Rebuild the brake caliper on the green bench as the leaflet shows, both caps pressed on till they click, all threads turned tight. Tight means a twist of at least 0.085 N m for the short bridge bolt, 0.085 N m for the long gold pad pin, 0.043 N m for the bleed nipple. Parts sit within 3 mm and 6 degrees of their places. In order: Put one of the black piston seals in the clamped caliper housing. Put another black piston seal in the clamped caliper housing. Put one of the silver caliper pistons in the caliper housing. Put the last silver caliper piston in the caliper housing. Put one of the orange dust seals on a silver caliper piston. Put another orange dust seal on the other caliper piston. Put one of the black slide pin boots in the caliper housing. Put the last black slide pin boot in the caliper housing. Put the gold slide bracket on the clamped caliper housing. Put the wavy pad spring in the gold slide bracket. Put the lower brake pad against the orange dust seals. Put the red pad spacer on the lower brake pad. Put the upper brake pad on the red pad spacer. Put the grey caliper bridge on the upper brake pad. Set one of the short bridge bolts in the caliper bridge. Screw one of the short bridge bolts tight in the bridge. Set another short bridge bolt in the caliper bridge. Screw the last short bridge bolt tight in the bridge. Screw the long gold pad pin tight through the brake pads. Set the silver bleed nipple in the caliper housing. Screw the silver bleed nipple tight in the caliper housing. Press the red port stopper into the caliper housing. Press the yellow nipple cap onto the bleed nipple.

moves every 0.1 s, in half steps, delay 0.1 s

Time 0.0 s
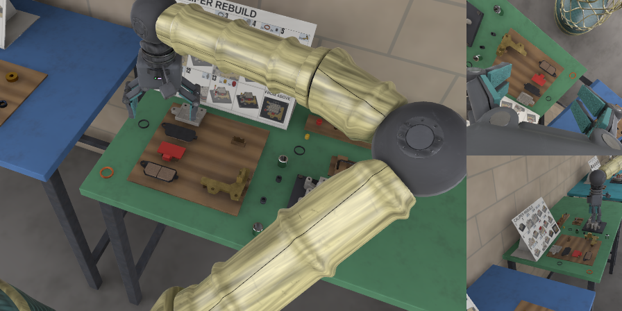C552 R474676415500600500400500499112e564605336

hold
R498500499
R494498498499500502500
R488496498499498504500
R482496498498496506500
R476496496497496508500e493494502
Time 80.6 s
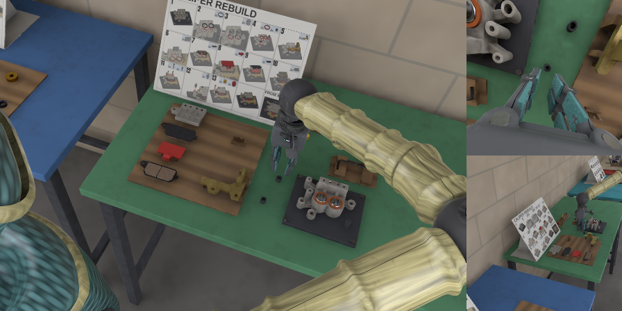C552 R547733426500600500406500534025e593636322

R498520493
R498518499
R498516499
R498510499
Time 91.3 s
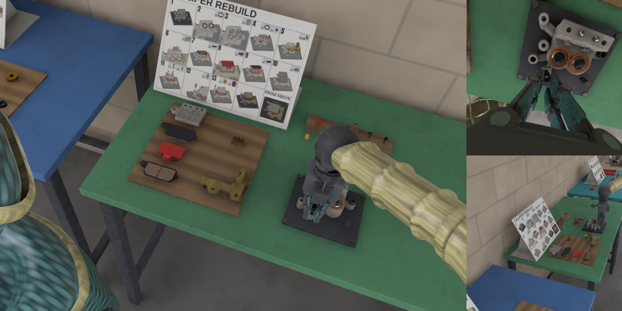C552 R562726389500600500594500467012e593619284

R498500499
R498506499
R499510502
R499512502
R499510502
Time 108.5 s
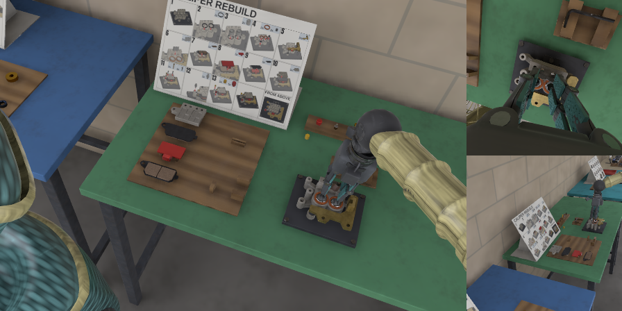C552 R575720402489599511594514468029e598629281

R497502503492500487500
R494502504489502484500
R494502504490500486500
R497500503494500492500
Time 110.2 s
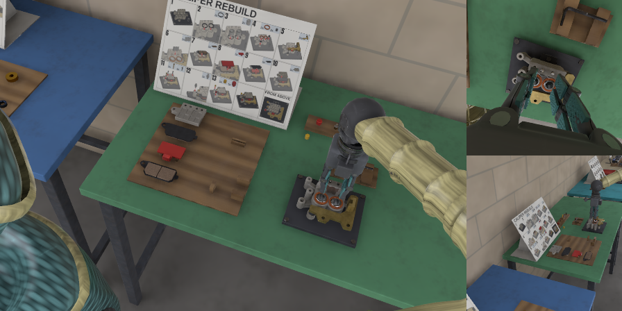C552 R573717403501600503595500468035e593620290

R396496520500462500500
R380508523498452499500
R376516524498446499500
R376516524499446502505
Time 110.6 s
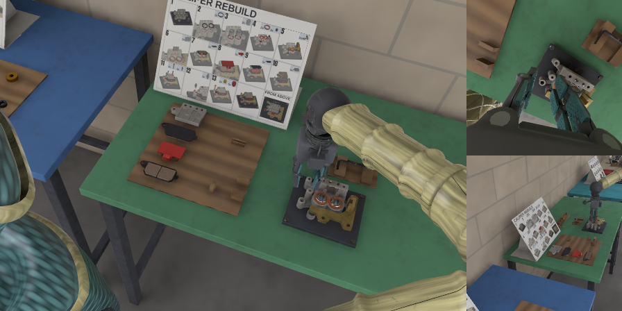C552 R551717407501600502600499498035e589615303

R376516524499446502500
R376516524499446502500
R376518524499446502500
R374518523499446502500
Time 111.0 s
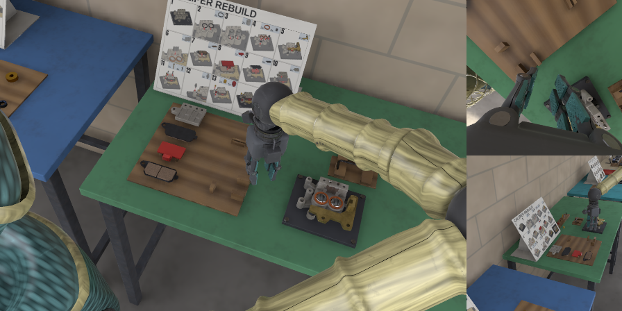C552 R527720411500600501594499533035e584613317

R373516525499446502500
R375516526499446502511
R375516526499446502500
R375516526501446503500
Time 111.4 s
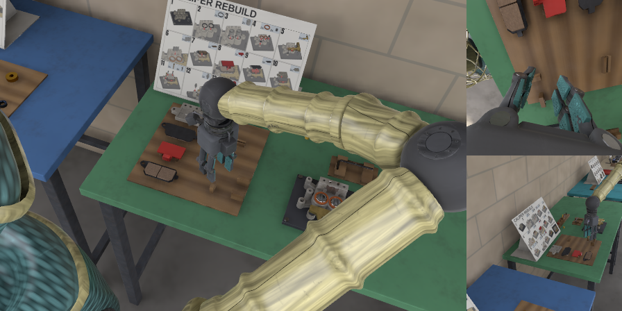C552 R497724417500600500570500571049e571612343

R376516524502446501500
R376516524500446500500
R380516523500448500500
R389516522499454502500
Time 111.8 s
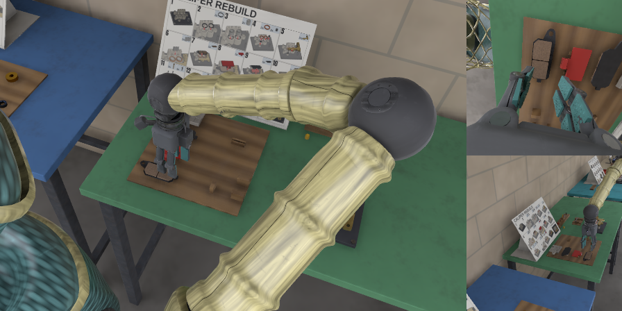C552 R474727422501600500541500591049e560614359

R416512518499464502500
R444508511501476503500
R473502506502488501500
hold
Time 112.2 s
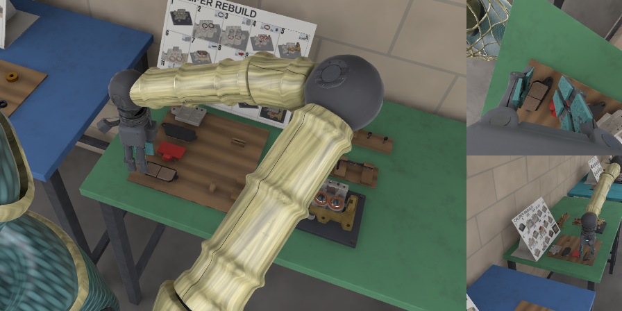C552 R455730425500600500515500599049e548618372

R499500502
hold
hold
hold
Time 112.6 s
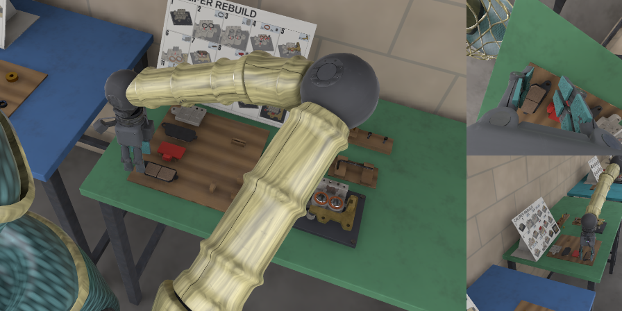C552 R454730425500600500513500599049e547618373

R499506497499500502500
R497516497501500503500
R499522497
R500520500
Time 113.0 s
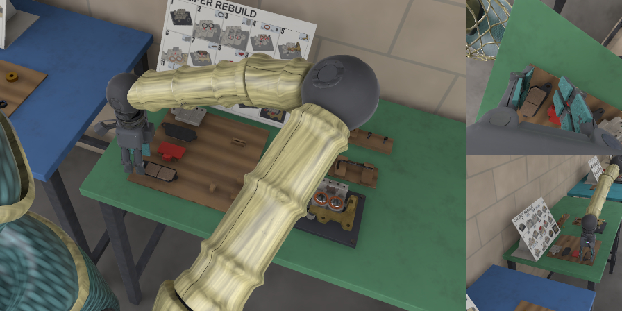C552 R454733425499600500513500599049e548619374

R500520500
R500520500
R500512500
hold
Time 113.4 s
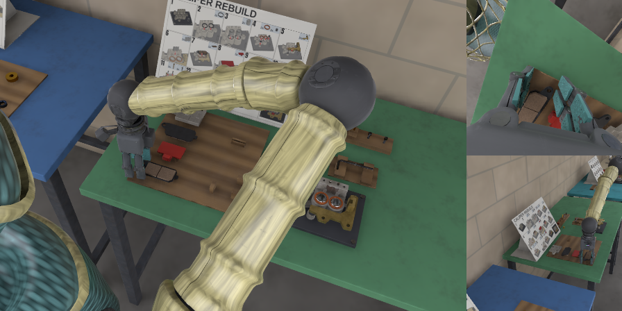C552 R454736425499600501513500599049e547621375

hold
R500500500500500500460
R500500500500500500460
R500500500500500500460
R498500499500500500490
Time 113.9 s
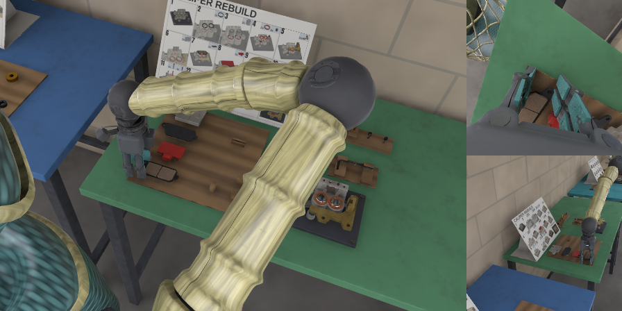C552 R454736425499600501513500599042e547621375

R498500499500500500490
R500500500500500500490
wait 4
R500488500
R504474499
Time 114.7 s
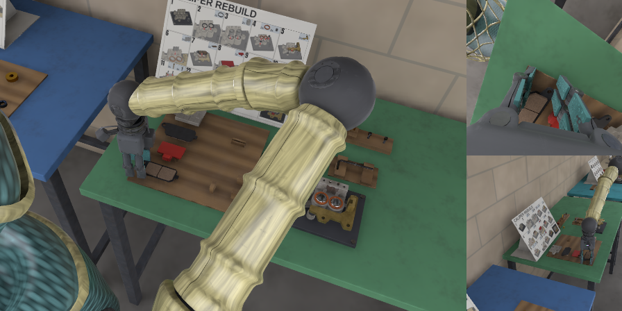C552 R454736425499600501513499599042e547621375

R532458492
R566452486
R596462479
R615478473
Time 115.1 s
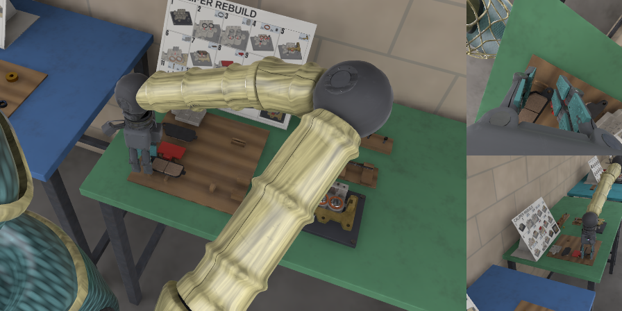C552 R464728423499600501513499599042e559617363

R623486474499502497500
R625486474
R623486474
R623486474
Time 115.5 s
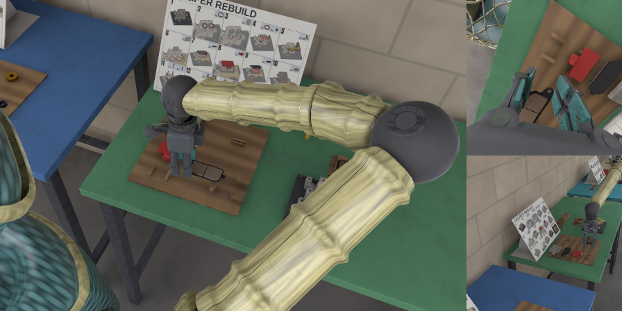C552 R490724417499600501514499599042e576619342

R623486474e564524403
R622486476
R625488474497502497500
R623488474
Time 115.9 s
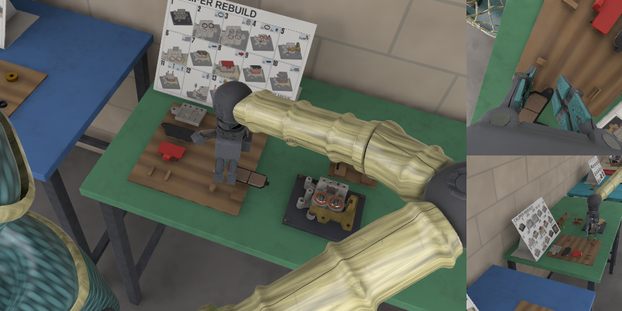C552 R517722412499600501514499599042e590625320

R623486474
R623486474
R618486476
R608488479
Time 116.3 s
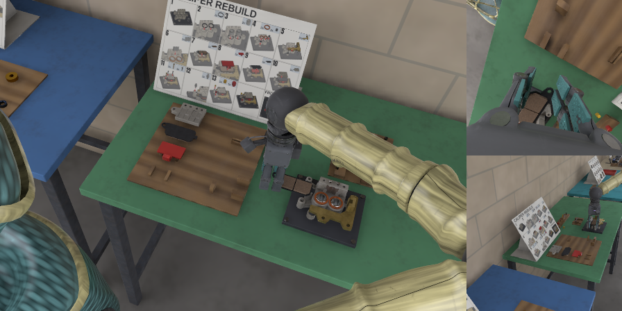C552 R540719407499600500514500599042e596629305

R581496485
R552504490
R522504497
hold
